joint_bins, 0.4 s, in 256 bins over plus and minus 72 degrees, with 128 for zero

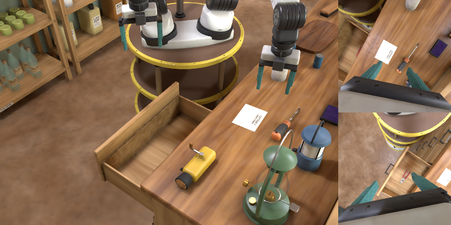R joints -2 0 -5 110 -10 70 1, 463 -220 451, 0 0 -100, 0 100 0, 110. L joints 2 33 3 77 -11 70 -21, 669 193 369, 0 0 -100, 43 90 0, 82. Camera 1538 -243 1144, -72 7 -69, 13 99 -3

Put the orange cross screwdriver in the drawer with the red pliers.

128 128 128 128 128 128 128 255 136 142 132 117 124 125 101 167
